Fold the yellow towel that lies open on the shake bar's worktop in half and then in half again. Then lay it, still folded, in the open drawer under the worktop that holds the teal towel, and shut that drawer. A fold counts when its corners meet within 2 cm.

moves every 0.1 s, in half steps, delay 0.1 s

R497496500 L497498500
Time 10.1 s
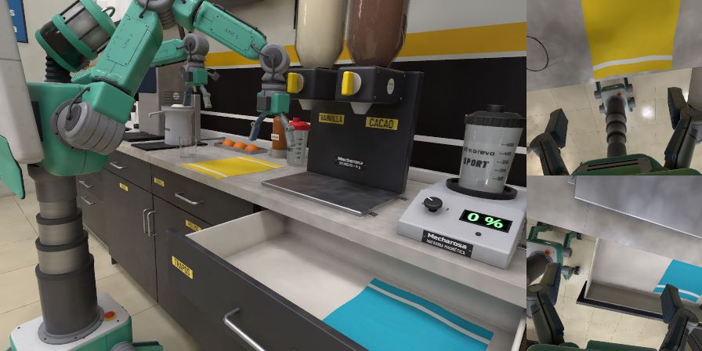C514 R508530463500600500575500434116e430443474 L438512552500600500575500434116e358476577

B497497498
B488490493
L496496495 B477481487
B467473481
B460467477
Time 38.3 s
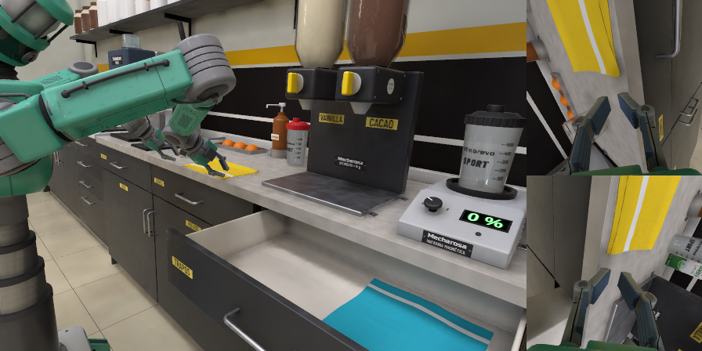C514 R469561503552566553547425547014e472487405 L413560557553567552453574452014e323488573

L499498498500500500500
hold
L499492498499498498520
L503474495490488497500
R493496501500500500540 L508454494482478496500
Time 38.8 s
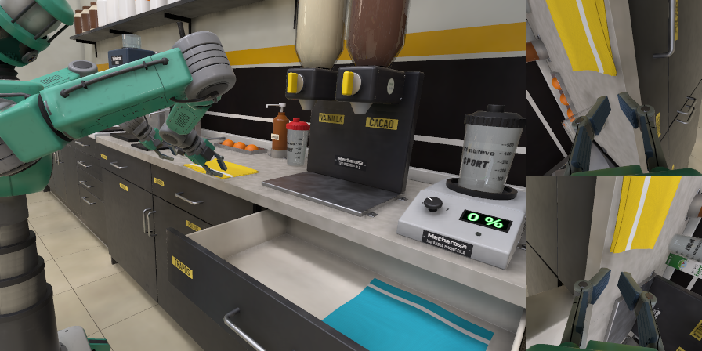C514 R469561503552567553547426547014e472487405 L413560556552567552453574452014e322487572

R466494515500500503540 L518448496476474496500
R434492532497500505540 L525452503475474494500
R413492548494500505540e465494579 L533460512475474494500
R407494556494500505540e460500585 L538470519475474494500
R409498562494500505540e454504587 L543478522475474494500
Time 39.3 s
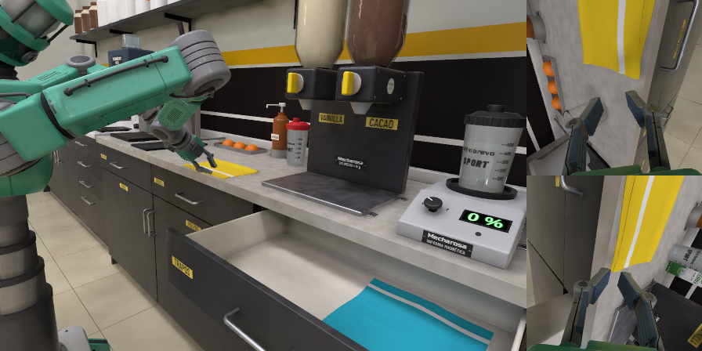C514 R457560509551569551549428549014e467485416 L419549557544576549470563428034e324483570

R414498568497500505540e449508587 L544482524476474496500
R420502573497500505540e446512583 L546488522476474496500
R427506576495500507529e445522582 L545492525477474493500
R435510579495500507500e446530576 L545496525477474493500
R445512579497498505500e447534568 L545502525477474493500
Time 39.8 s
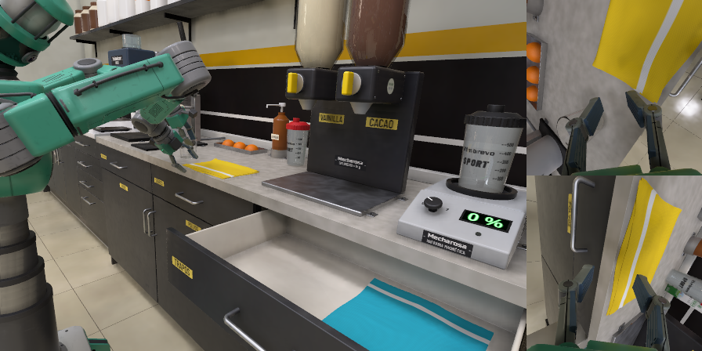C514 R434561529547575547553433552062e453487439 L432545564536584540493545411034e332486568

R456512573497498502500e448534559 L547504524477474493500
R467510564497500502500e454536549 L544508524478474495500
R478508553498500504500e463534540 L543514522478474495500
R485506540e472530530 L542518521477474493500
R493502521501498502500e485520517 L539524520477474493500
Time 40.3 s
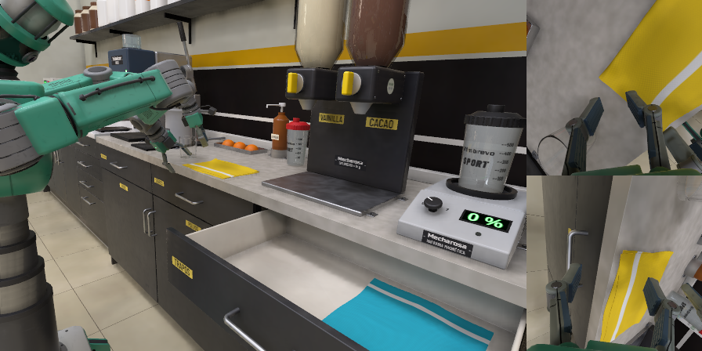C514 R423565549544579543556438555081e439496455 L444548571532591528518523404034e343493565

L534528517478474495500
L527532512478476495500
L521532507481478495500
L510518503
L502504499499496498500
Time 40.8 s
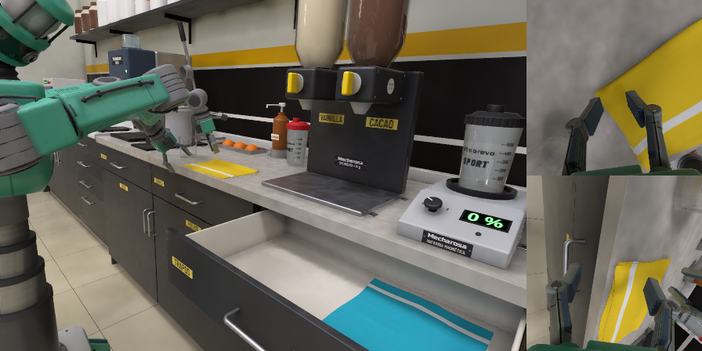C514 R422566552543579544556438556081e438497456 L453558576530594514542500409034e351502562

hold
hold
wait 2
R500496497
R502496499 L501494494
hold
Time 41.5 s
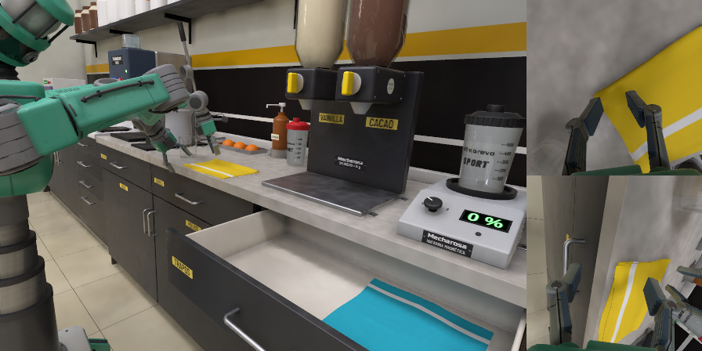C514 R422565552543579544556438556081e438497456 L453558576531594515543500409034e351502562

hold
hold
R507512502 L499512498
R515526506 L498528497e505528503
R515532506 L497536500
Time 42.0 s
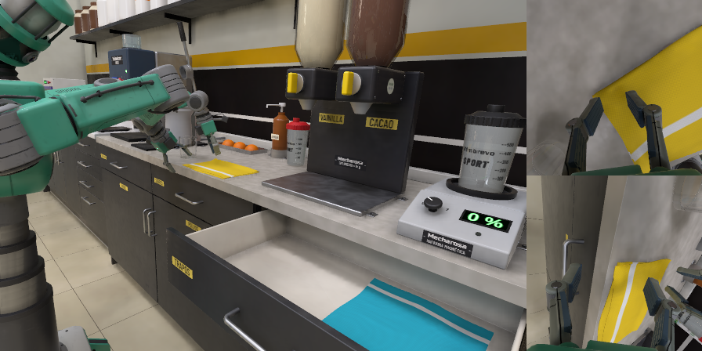C514 R423568553543579544556438556081e438499457 L453560576531594515542500409034e352504563

R508530504 L497530500
R503524500 L498520497
R500516497502500499460 L496514495500500500489
R497504492506500495460 L491506489
R493494488511500488460e498500501 L485502484500500500490
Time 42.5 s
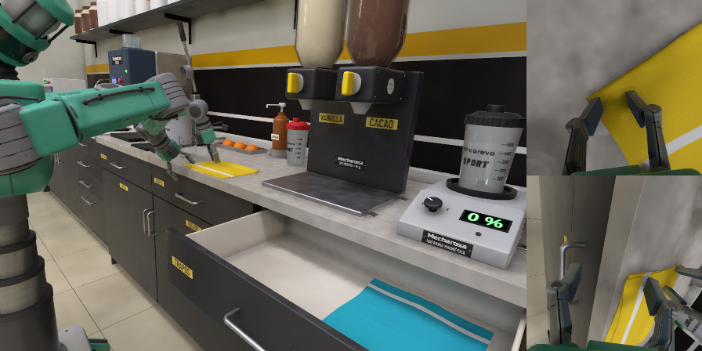C514 R425575554543578544555438556081e437502458 L453567576531594515542500409034e351507564

R489488486514500486500 L481502479500500500490
R488488484514500486500 L481502479498500501490
R489486486514500486460 L481502479498500501490
R485494484513500487460 L481502479498500501490
R483500485513500487472 L485502481500500500490
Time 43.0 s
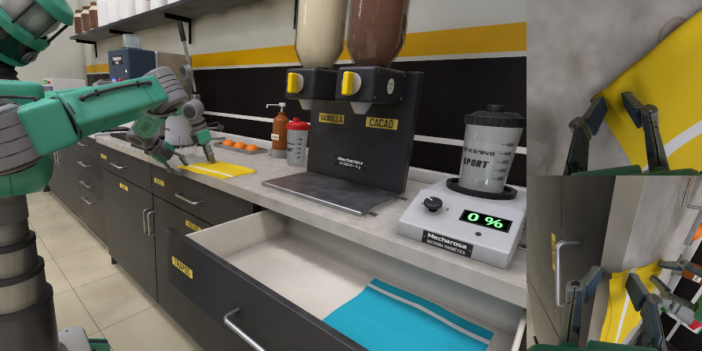C514 R423571551554564555546423545023e435498458 L448567571531594515543500410017e347504566

R485500484510500487500 L485500481500500500493
R487500487508500488500 L485502484500500500493e491506507
R492494493510500490500 L485500484500500500495
R498494497508500494500 L490502487
hold
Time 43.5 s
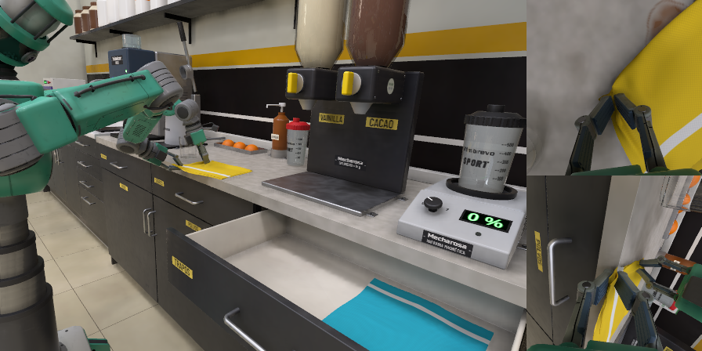C514 R421569549560551561536414536003e432496459 L444567567531594515543500410004e344504568

R500498497
hold
hold
hold
L499500496500500500490
hold
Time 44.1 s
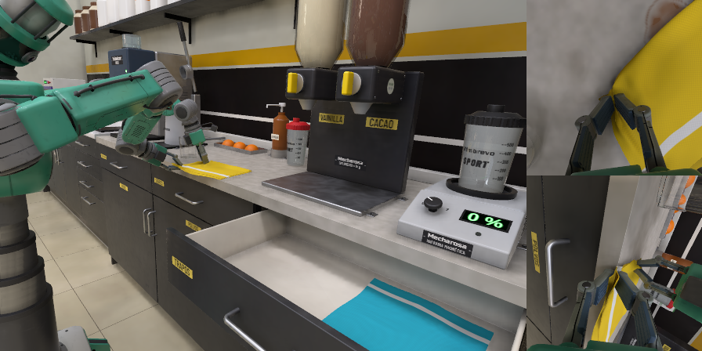C514 R421569549561550562536413535003e432496459 L444567567531594515543500410004e343503568

hold
R508470507498500501500e506496495 L506476508
R516442518495500504500e510484490 L512448518500502497500
R520422522494500505500e509472485 L514426524
R519412524495500507500e504468486 L513418526502500496500
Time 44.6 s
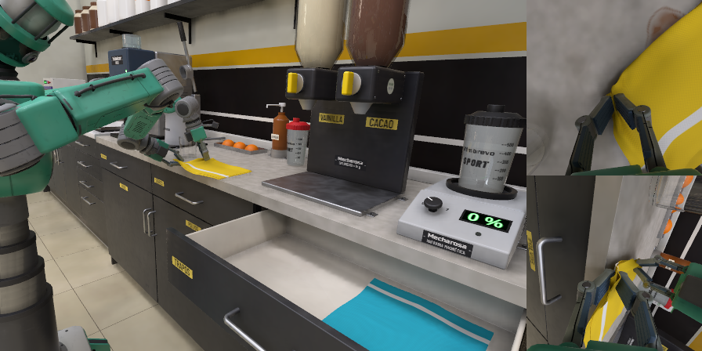C514 R423561552560553560537415537003e434492457 L445560570532593514542500409003e343500567

R515408522495500507500e500468487 L512414521502500496500
R512406518495500507500e497470487 L511412520503500495500
R508406514495500507500e496472488 L507412515
R506404511495500507500e493474491 L506410513502500496500
R506404511495500504500e488478494 L506410511502500496500
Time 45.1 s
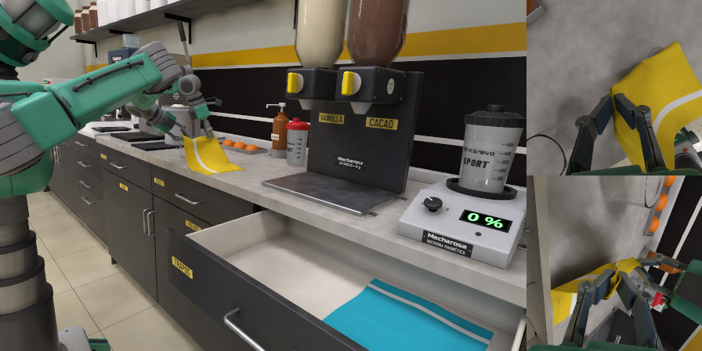C514 R426537558556559557542420542003e433482453 L448537576536592516542499409003e344492564

R506406511495500504500e484482500 L504412512503500498500
R504406512495500507500e481484502 L506410511502502496500
R508408507495500507500e480486503 L509416505503502495500
R521422494494500505500e493488495 L526440487
R537446476495500504500 L544472465503500498500
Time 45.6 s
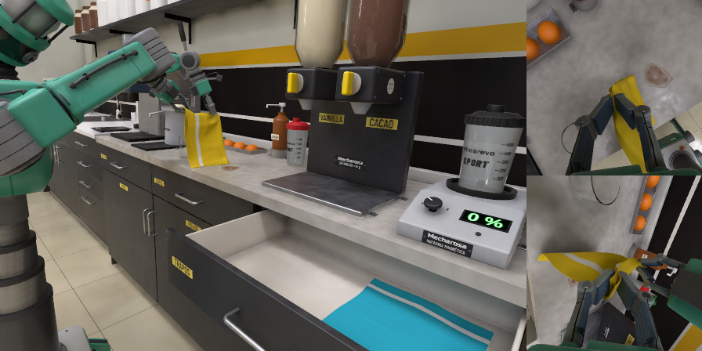C514 R428514561553565554546424546003e429477452 L450516580539591517541499409003e347485559

R553490458495500507500 L554510452503500495500
R556532448493500508500 L555538447503500495500
R555552444493500508500e567518465 L552550446502500496500
R553554445492500506500e565524463 L549550446502500496500e539534479
R552554446494500505500e558524464 L547550447502502496500e540536476
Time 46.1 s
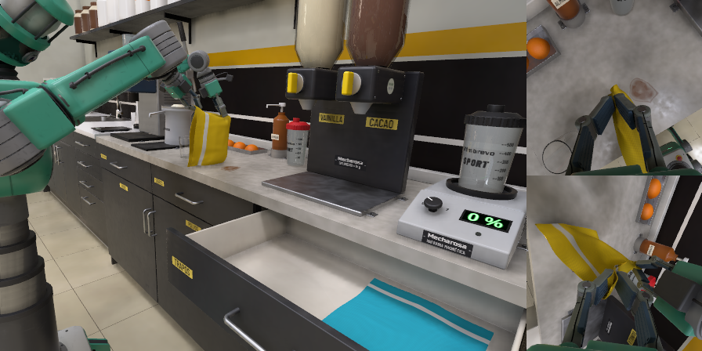C514 R441515551550571550550429550003e441476443 L463520568542589518541500409003e357487551

R549556446492500506500e553524463 L547552447501502494500e540534471
R549554446493500508500e551526462 L547550447502500493500e542534469
R552556446493500508500e550526460 L547550447503500495500
R552556446493500508500e549530462 L549550446502502496500
R552554446492500506500e546532461 L549552446502502496500
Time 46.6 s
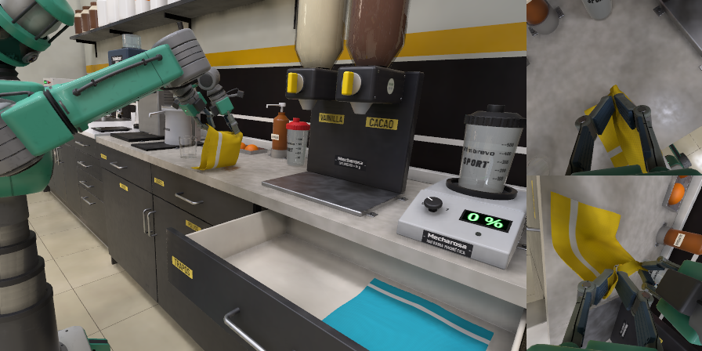C514 R455531537545576546554435554003e456481431 L477535555545587520540500408003e367495544

R549552449494500505500e540530463 L544548450503500495500
R542546454494500505500e532528467 L538542455502500496500
R536540461494500505500 L531536462502500496500
R528530470 L525528470502500496500
R513516484498502501500 L512514483
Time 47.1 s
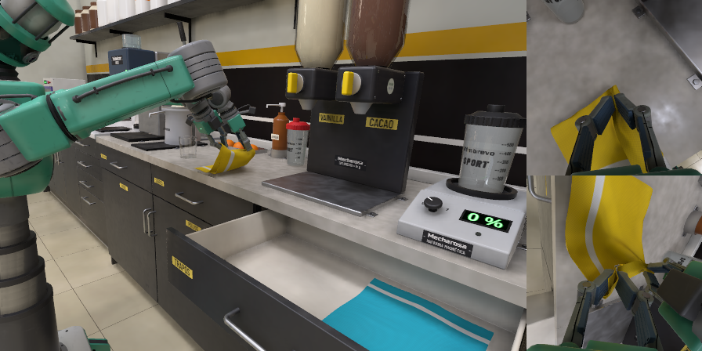C514 R468545524541581542557442558003e466488420 L489548542548585521539500408003e378504531

R502502493498502501500
R496496501
hold
hold
hold
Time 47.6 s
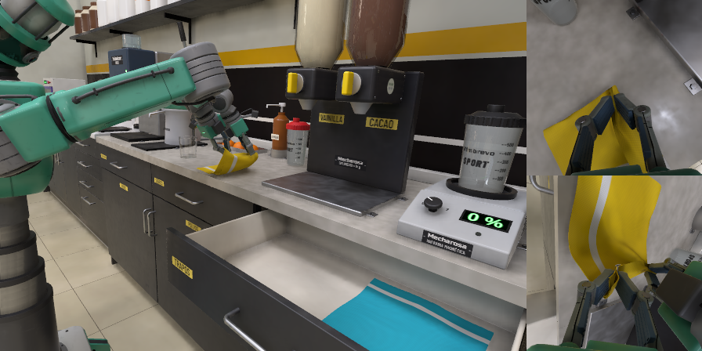C514 R470547522540582541558443558003e467488419 L492550540549585521539500408003e379506528

hold
R496496501 L490498500
R494496502
hold
hold
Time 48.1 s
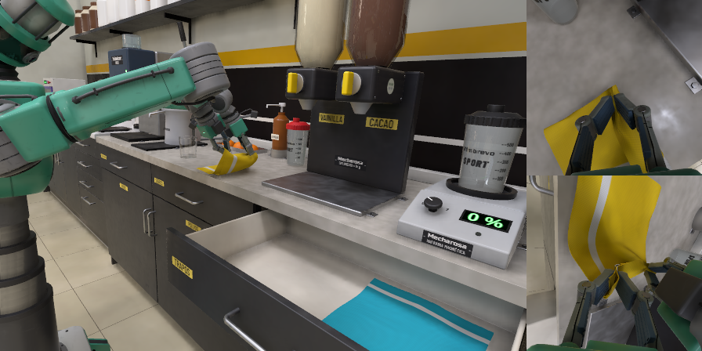C514 R470547523540582541558443558003e467488419 L491550540549585521539500408003e379505529

L496496498
R492498506502500499500 L491496505
R479500522503500498500 L481498521498500501500
R466502537505500493500e484510538 L470498539497500502500
R457506549508500491500e479514550 L461502551498498504500
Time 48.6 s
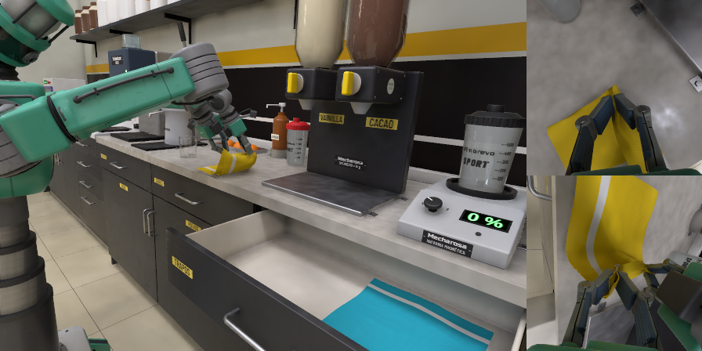C514 R467548527542580543557440556003e465489423 L488551544548585520540500408003e377504534

R452510556508500491500e472514555 L458508554498498504500
R451516554508500491500e468516556 L457516552498498504500
R453522550510500490500e468520553 L457522549497498505500
R456528548510500490500e470528552 L459526545
R458530541509498493500 L464528539498498504500
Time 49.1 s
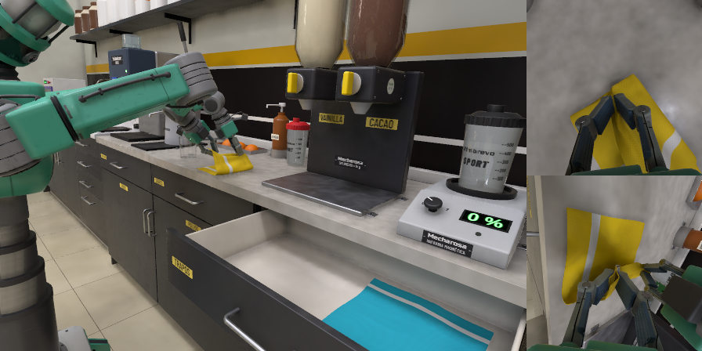C514 R456553540548573548552432552003e458491435 L479555557544588520541500409003e370504544

R463532534508498494500 L469530532498498504500
R470528526508500494500 L474528525
R476524519506500495500 L478524517500500503500
R483518511505500496500 L484516512
R492506503
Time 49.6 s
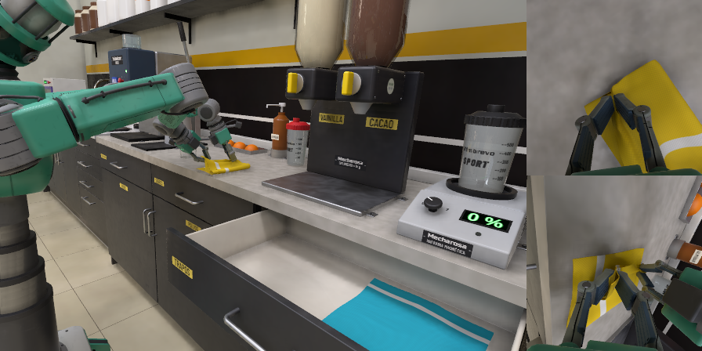C514 R448562549552567553548426547003e451497446 L472564565542589519542500409003e364507552

L496498498
R499496496
hold
hold
L500496497
R502496496 L502496496
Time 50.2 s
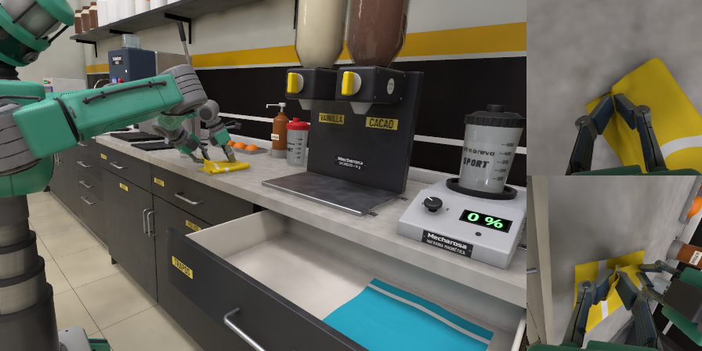C514 R447562549552567553548426547003e451498446 L472564565541589519542500409003e364507552

L502496496
hold
hold
R493500495 L492502496
R488504494 L485506497e493512511
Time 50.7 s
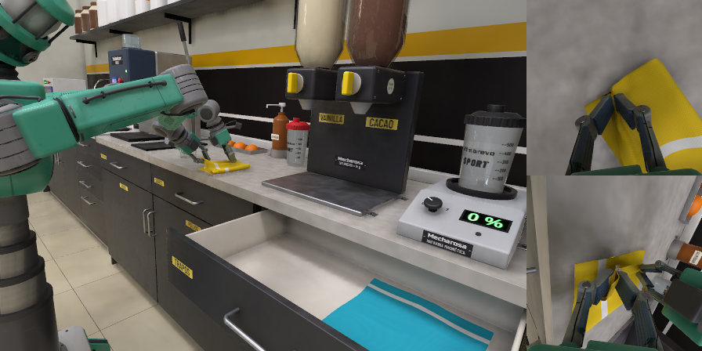C514 R448562549552567553548426547003e451498446 L472564565541589519542500409003e365507551

R486506496 L483506501
R489504496500500500511 L486504501
R492498493 L492500499
R494494492
R497492492
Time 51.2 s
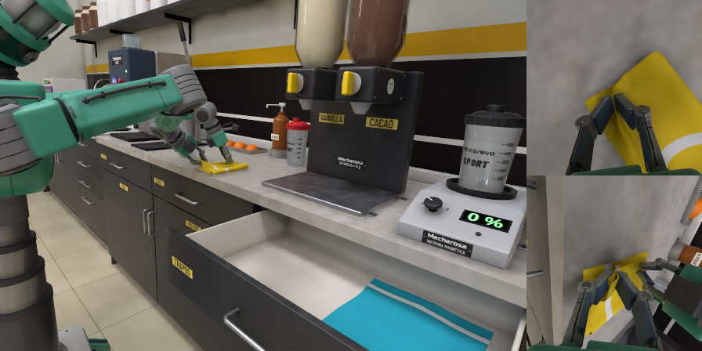C514 R445563548552567553548426547005e450498447 L469566566542589519542500409003e362508555

L499498496
hold
R498496497 L498496497500500500522
R489494486e506508498 L498492497
R476492473 L499490498
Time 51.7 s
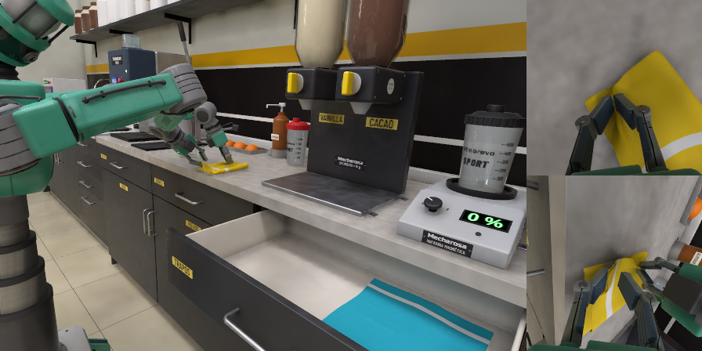C514 R444563547552567553548426547015e450497446 L469566566541589519542500409003e362508555

R470490465 L499492496
R466486463 L499494496
R465488462
R470492465497500500540e503496495 L498492497
R497504474494500505540e514508489 L493474495
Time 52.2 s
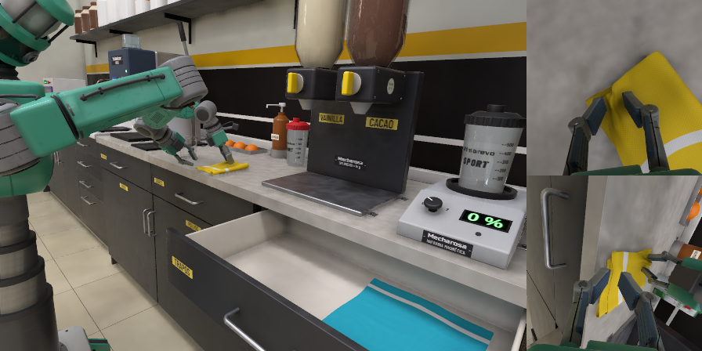C514 R436561538552567553547426547015e451493444 L469565565541589519542500409026e362507555

R526520482490500510540 L488452494
R538526487487500513540 L474434493
R538524487489500512540 L458424495e468462520
R531520488490500510540 L441424496e450460530
R525516490492500509540 L428430496e439458533
